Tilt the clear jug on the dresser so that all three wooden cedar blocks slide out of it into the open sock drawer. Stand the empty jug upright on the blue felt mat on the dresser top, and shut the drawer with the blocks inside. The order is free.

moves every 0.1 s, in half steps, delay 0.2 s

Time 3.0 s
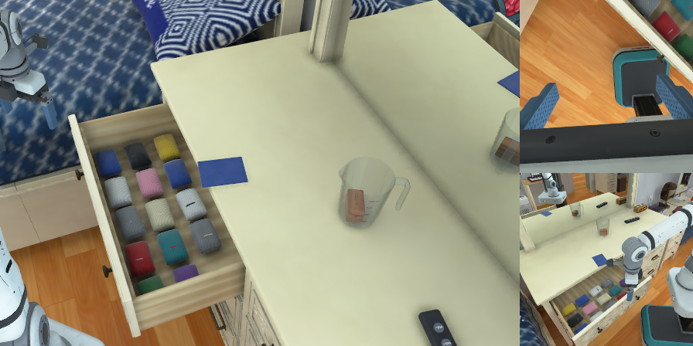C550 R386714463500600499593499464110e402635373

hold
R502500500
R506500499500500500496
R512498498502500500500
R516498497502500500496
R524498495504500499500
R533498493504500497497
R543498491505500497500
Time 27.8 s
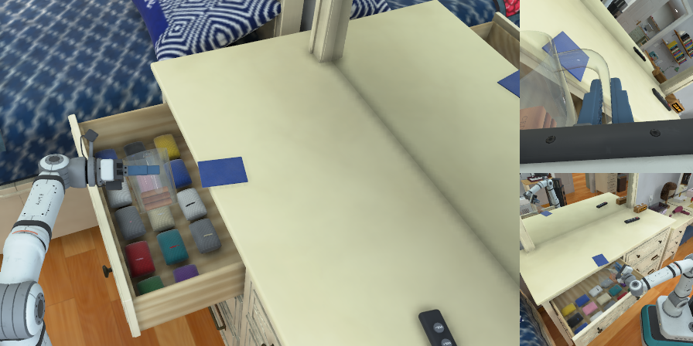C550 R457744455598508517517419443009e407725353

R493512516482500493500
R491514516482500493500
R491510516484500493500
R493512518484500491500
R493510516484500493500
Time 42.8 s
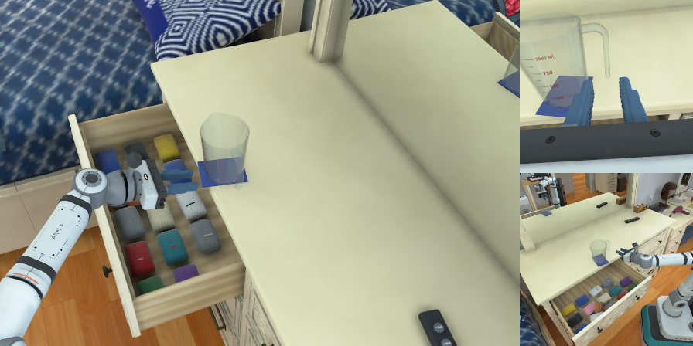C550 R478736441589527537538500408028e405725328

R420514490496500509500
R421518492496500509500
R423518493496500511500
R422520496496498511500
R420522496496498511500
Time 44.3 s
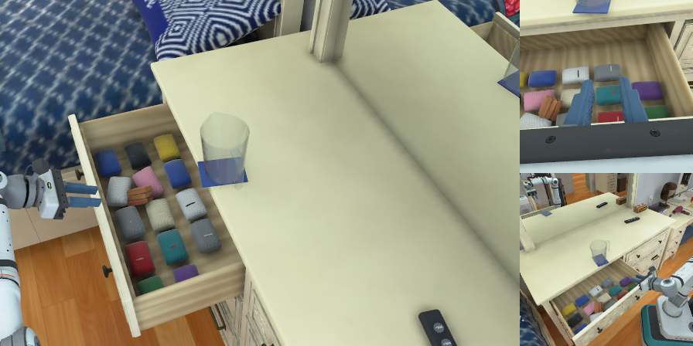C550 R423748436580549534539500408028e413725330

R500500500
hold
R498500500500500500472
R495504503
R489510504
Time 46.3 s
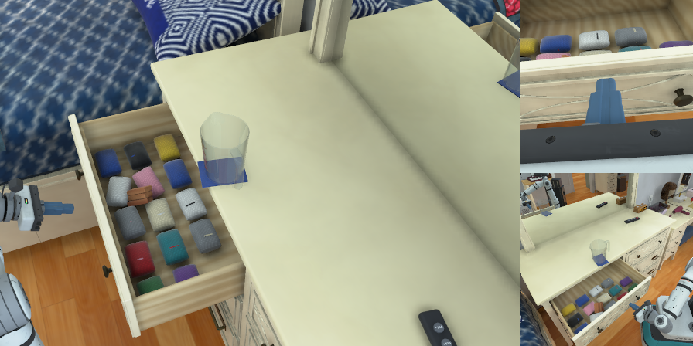C550 R399781451582545535539500408000e399726355

R496560531
R506554531500500498500
R516544527
R521532522
R522522516
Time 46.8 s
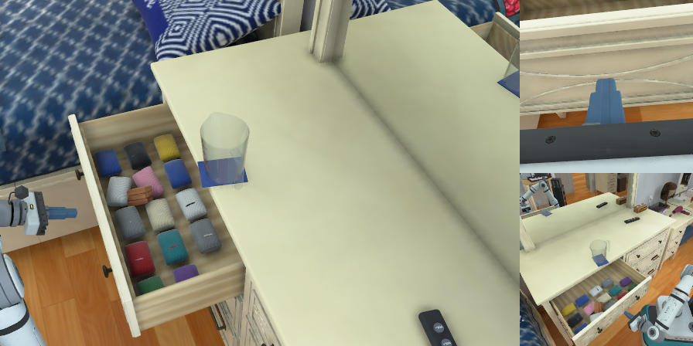C550 R397797459583543535539500408000e392729367

R514514509
R509506506
hold
R502500502
hold
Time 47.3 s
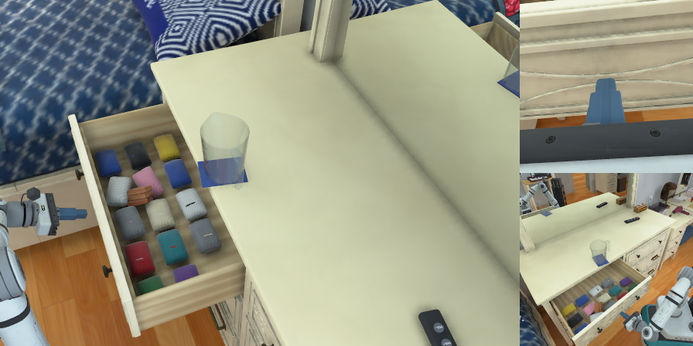C550 R401803463583543535539500408000e391730371

hold
hold
R502500500
R504500501
R505500503
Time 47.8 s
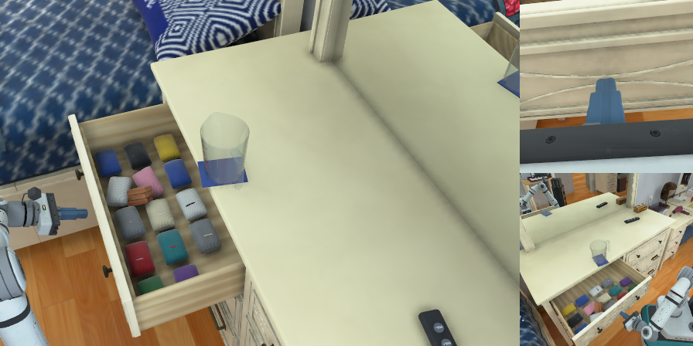C550 R401803463583543535539500408000e391730371

R507500503
R509500502
R511500504
R511500506
R514500507
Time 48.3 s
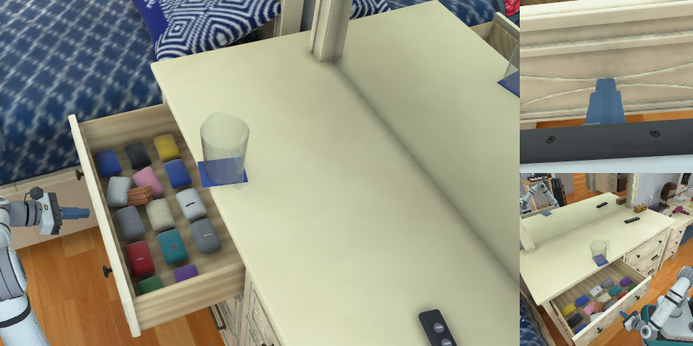C550 R403803464583543535539500408000e392730371

R518498507
R520498508
R520498508
R520500510
R525500511
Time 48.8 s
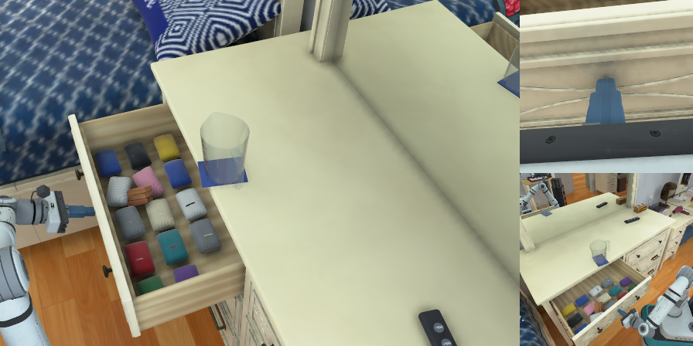C550 R407803466583543535539500408000e393730372

R527500513
R529500512
R531500512
R533500514
R535500513
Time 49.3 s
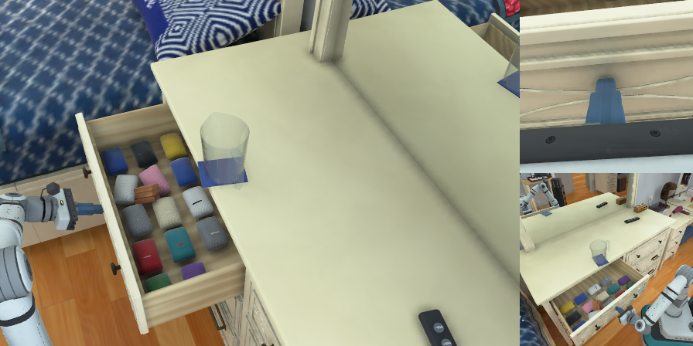C550 R412803468583543535539500408000e395730372

R538500515
R538500515
R536500515
R533500514
R533500514
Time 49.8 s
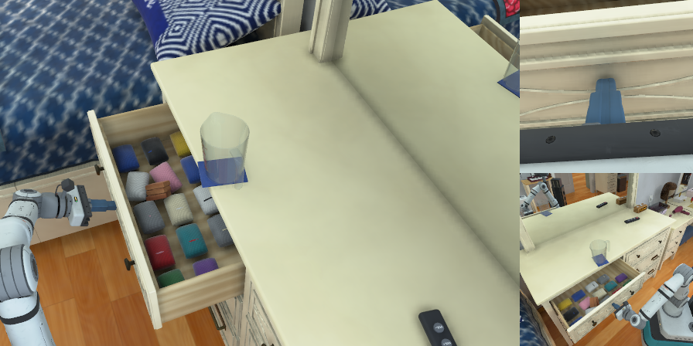C550 R421803472583543536540500408000e397730374

R536500515
R536498515
R536500515
R534500516
R534502516
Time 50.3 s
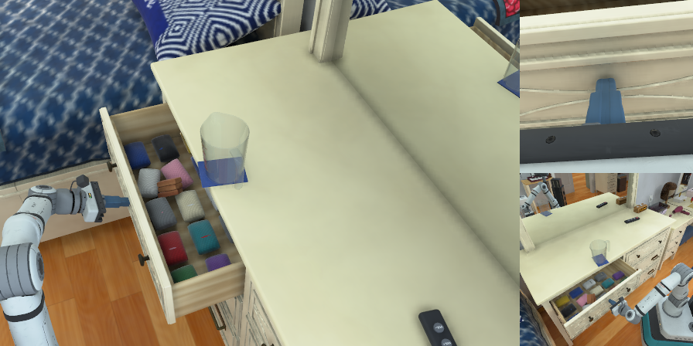C550 R429803475583543536540500408000e400731375

R534500516
R534500516
R534498516
R534498517
R534500517
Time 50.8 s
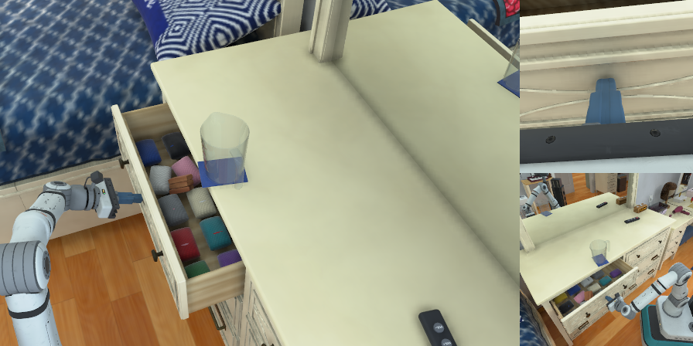C550 R438803479583543535539500408000e402731378

R536500517
R536502515
R534502516
R533502514
R536502515
